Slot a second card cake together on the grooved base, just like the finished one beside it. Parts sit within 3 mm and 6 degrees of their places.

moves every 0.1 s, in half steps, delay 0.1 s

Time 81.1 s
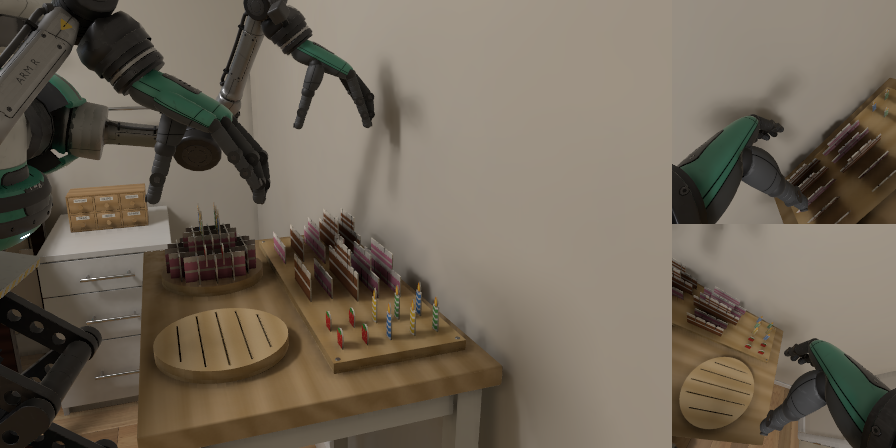C516 R461531401500600500599500511096t515488623i521606624m504606625r487607622l472604602e410534336 L496521488500600500401500489096t515512623i521394624m504394625r487393622l472396602e428533525

hold
B500498501
B499491503
B497483507
B496474511
B496466514
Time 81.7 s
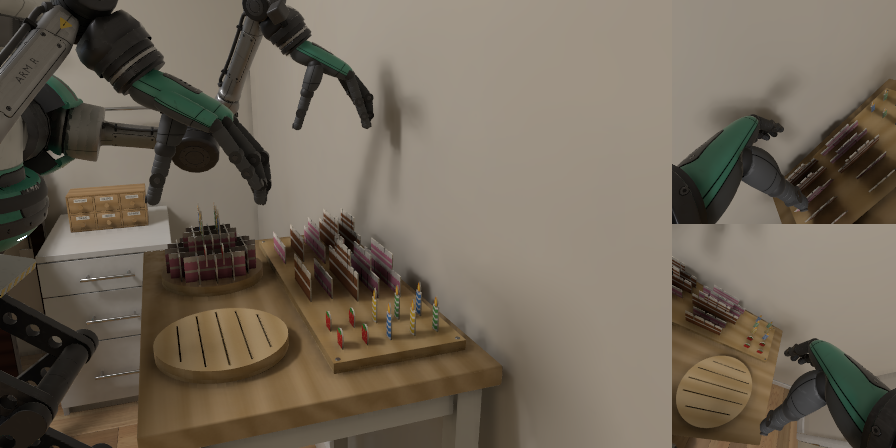C516 R462531398500600500599500513096t515488623i521606624m504606625r487607622l472604602e411534333 L495521486500600500401500487096t515512623i521394624m504394625r487393622l472396602e427533523

R499500496 L499498496 B495459516
B494453519
B493448521
B493445522
B493444522
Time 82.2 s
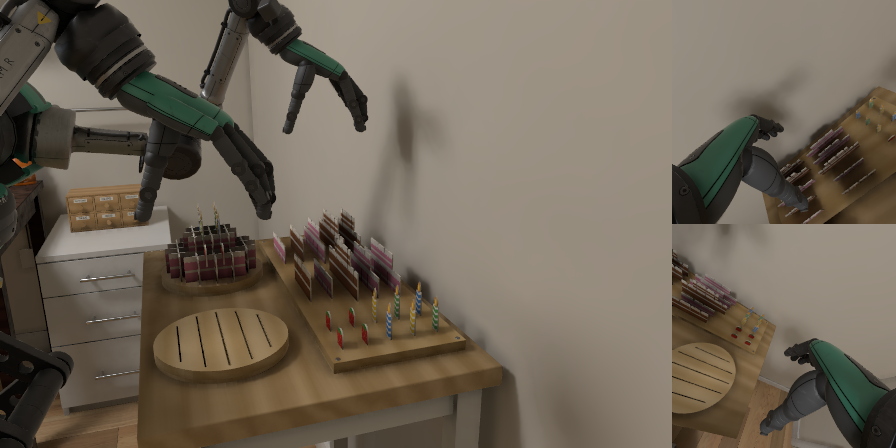C516 R465531382500600500598500519096t515488623i521606624m504606625r487607622l472604602e418534315 L492521471500600500402500481096t515512623i521394624m504394625r487393622l472396602e422533505

B493443523
B493444523
B494447522
B494451519
B494456517
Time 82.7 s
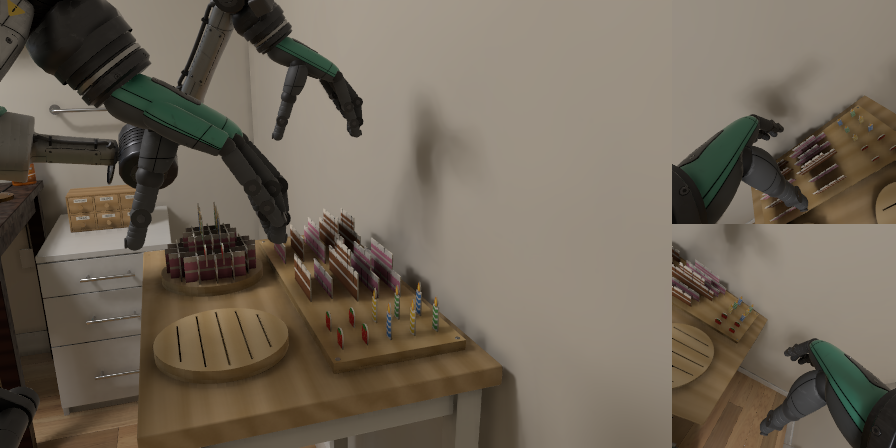C516 R470531362500600500596500527096t515488623i521606624m504606625r487607622l472604602e429534292 L491521453500600500404500473096t515512623i521394624m504394625r487393622l472396602e418533482

B495463515
B496471512
B497479509
B499487505
hold
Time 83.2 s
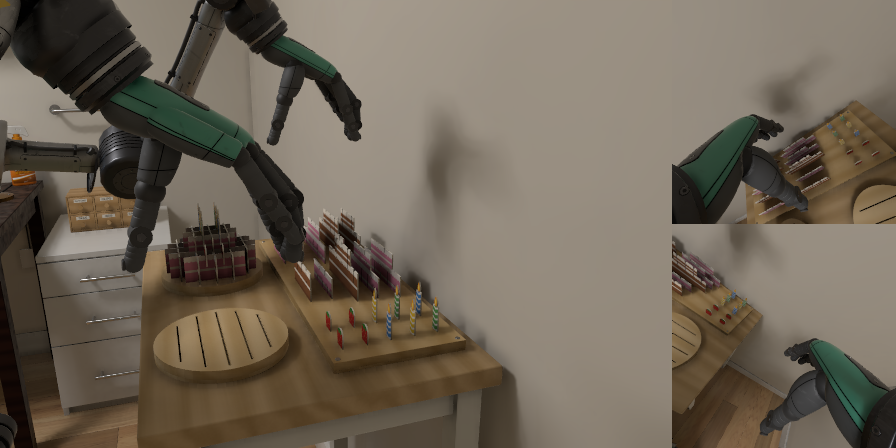C516 R474531351500600500595500531096t515488623i521606624m504606625r487607622l472604602e436534278 L490521444500600500405500469096t515512623i521394624m504394625r487393622l472396602e416533467

hold
hold
hold
hold
hold
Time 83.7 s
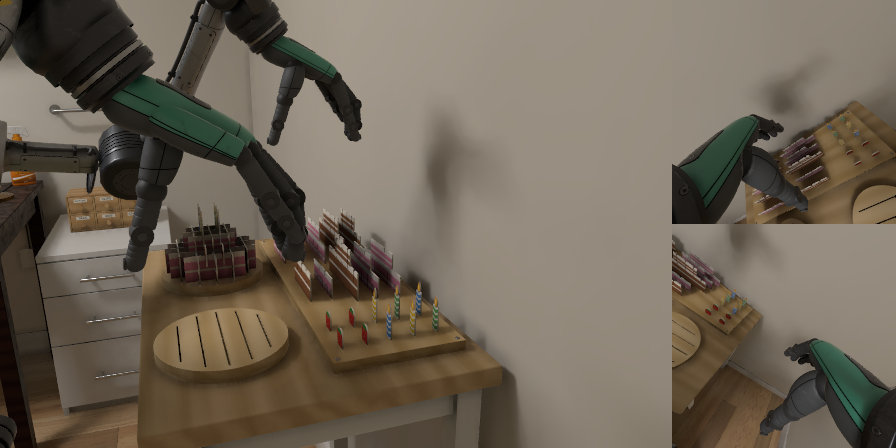C516 R474531351500600500595500531096t515488623i521606624m504606625r487607622l472604602e437534277 L490521444500600500405500468096t515512623i521394624m504394625r487393622l472396602e416533466

hold
hold
hold
Li498500500m500513500r500505501
Li496500500m500539491r500528499l501515506
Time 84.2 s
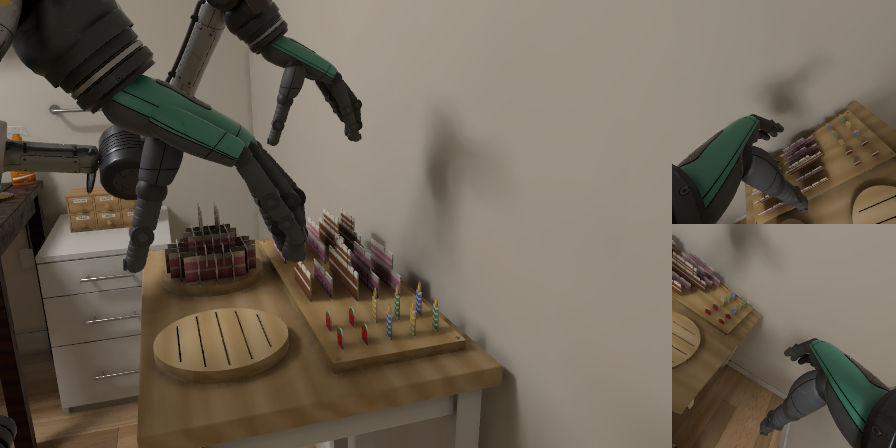C516 R474531351500600500595500531096t515488623i521606624m504606625r487607622l472604602e437534277 L490521444500600500405500468096t515512623i521394624m504394625r487393622l472396602e416533466

Li495500500m501556468r501560478l505546502
Lm502545454r502558452l507563477
Li498500500m502521461r504532448l506545454
Lr502506468l503516461
Ll501501482
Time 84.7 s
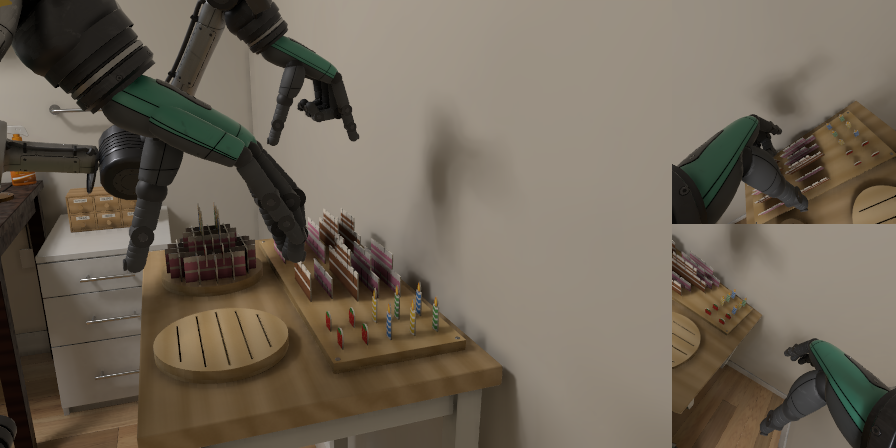C516 R474531351500600500595500531096t515488623i521606624m504606625r487607622l472604602e437534277 L490521444500600500405500468071t515512623i516395624m506456578r490460572l478463572e416533466

Lr500500498l500499494
L497506505t500496501i500504501r500500499l501500496
L492524517500498498500t500490502i500510502
L485544527501496496500t500488501i500511501
L481562539501496494500t500487500i500513500
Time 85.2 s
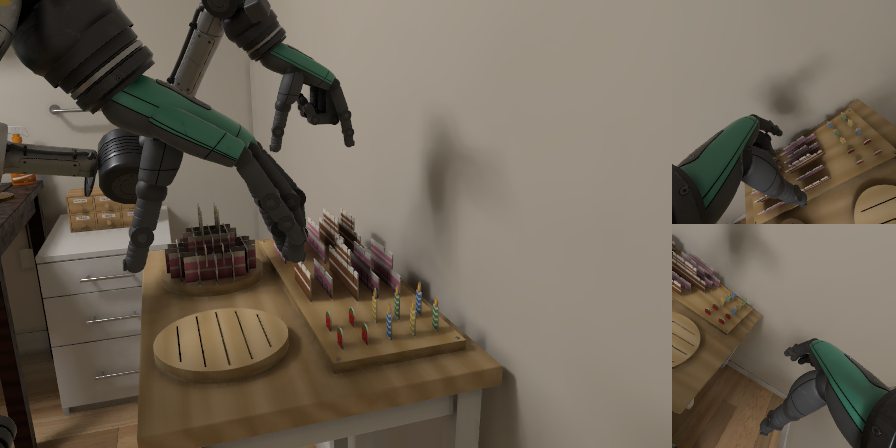C516 R474531351500600500595500531096t515488623i521606624m504606625r487607622l472604602e437534277 L489524446501600500405501468061t515505625i515402626m506456575r490460566l479461560e415535467

L477576546502496492500t500490500i500511500
L474584547502494492500t500489500i500512500
L475588543503494495500t500488500i500512500
L479588536503496497500t500489500i500512500
L485584527501498496500t500490500i500512500
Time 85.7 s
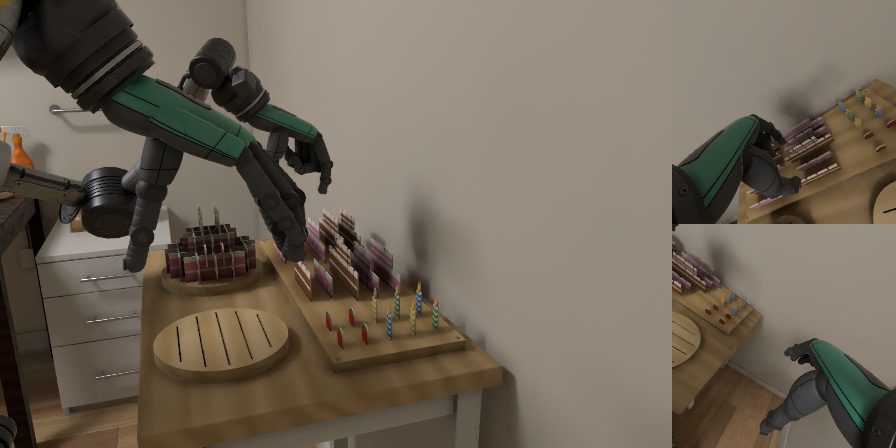C516 R474531351500600500595500531096t515488623i521606624m504606625r487607622l472604602e437534277 L484545457507600503407507463033t515487625i515422625m506456575r490460566l479461560e402552476

L490576516500498498500t500491500i500512500
L494564509t500491500i500512500
L498548501t500490500i500506500
L500532500t500495500
L500516500t500495498i501507498m500500498r500500499l500500498
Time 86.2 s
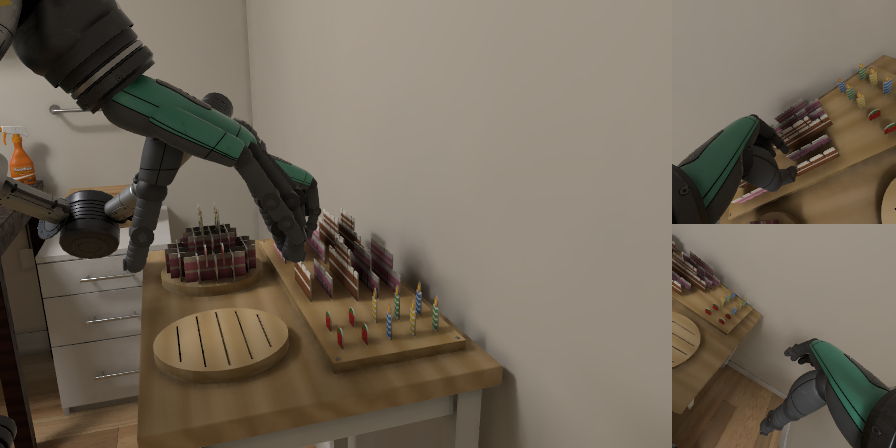C516 R474531351500600500595500531096t515488623i521606624m504606625r487607622l472604602e437534277 L482562460508600503408509463010t515472625i516437626m506456575r490460566l479461560e390563479

Lt500497500i500502500m500500499r499500500l500500499
Lt500498500i500502500
Lt500495499i500504499m500500498r500500498l500499499
Lt500498500i500499500m500500501r500500501l500500501
Lr500500501l500500501
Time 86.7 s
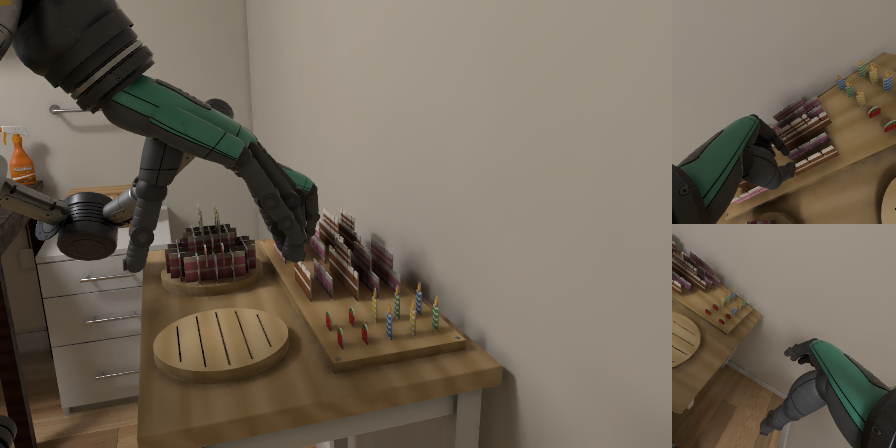C516 R474531351500600500595500531096t515488623i521606624m504606625r487607622l472604602e437534277 L482564460508600503408509462002t515467624i516443625m507456573r490460565l479461559e389564479

L500498498
hold
hold
hold
L500514500
L500530498
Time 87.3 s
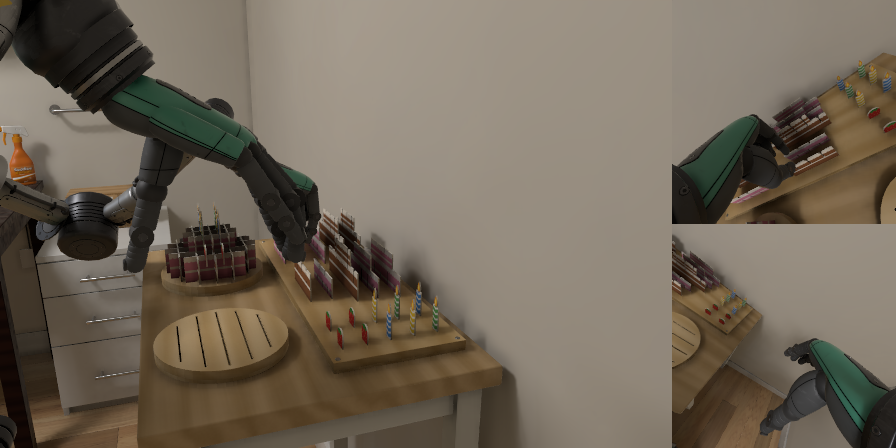C516 R474531351500600500595500531096t515488623i521606624m504606625r487607622l472604602e437534277 L482563460508600503408509463004t515467624i516440625m507456574r490460566l478461560e390563479

L500538498
L500536498e485510503
L500530498e487506503
L500522500
L500512500
